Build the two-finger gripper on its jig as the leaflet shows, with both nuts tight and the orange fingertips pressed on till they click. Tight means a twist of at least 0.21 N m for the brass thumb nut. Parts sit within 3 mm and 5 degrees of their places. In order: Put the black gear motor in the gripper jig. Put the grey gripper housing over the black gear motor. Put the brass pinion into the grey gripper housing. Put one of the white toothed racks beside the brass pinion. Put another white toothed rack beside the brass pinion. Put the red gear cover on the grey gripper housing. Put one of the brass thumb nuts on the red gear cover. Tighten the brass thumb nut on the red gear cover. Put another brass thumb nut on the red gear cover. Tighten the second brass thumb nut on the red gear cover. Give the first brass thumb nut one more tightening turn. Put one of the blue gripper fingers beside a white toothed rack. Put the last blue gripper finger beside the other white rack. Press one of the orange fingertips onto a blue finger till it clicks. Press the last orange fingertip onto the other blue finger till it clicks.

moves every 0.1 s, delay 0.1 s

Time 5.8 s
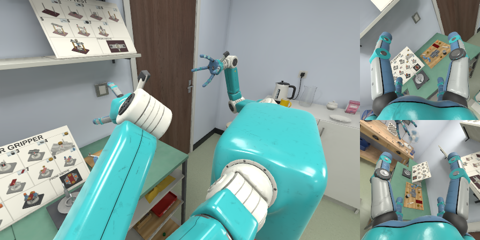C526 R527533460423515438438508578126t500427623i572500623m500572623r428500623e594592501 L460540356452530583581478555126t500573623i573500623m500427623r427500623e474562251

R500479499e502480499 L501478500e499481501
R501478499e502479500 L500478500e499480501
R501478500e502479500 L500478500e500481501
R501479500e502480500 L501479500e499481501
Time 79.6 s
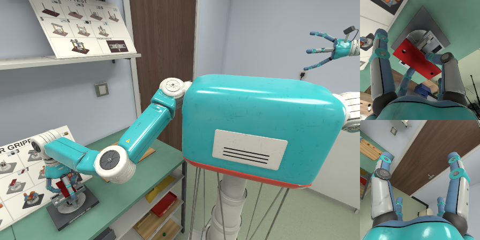C526 R642510447421514559561508579126t500427623i572500623m500572623r428500623e698568389 L384633369499600500563501578034t500522622i580500620m500475622r424500622e452583345

L500504500
L500504500
L500504500
L500504499
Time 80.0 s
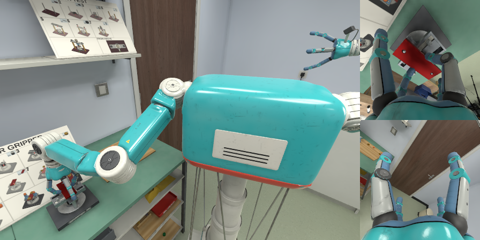C526 R642510447421514559561508579126t500427623i572500623m500572623r428500623e698568389 L384635369499600500563501578034t500522622i580500620m500475622r424500622e452584346

L500504499
L500504500
L500504500
L500504500
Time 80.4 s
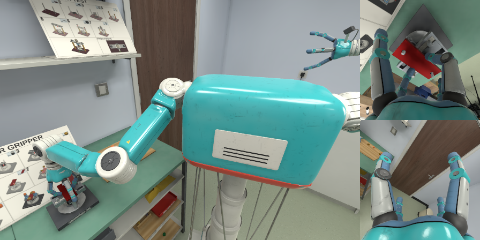C526 R642510447421514559561508579126t500427623i572500623m500572623r428500623e698568389 L384638369499600500563501578034t500523622i580500620m500475622r424500622e452584346

L500503500
hold
L500499500
hold
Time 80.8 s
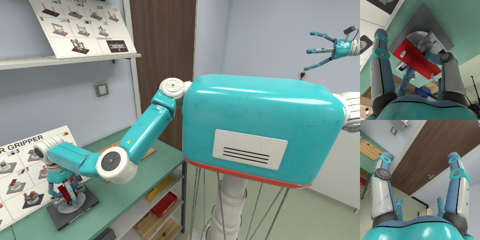C526 R642510447421514559561508579126t500427623i572500623m500572623r428500623e698568389 L384639369499600500563501578034t500522622i580500620m500475622r424500622e452585346

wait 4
Lt500488495m500518492
Lt500498499m500503499
Lt500501500m500499500
L500497500t500502500m500498500
L500488500t500503500m500497500
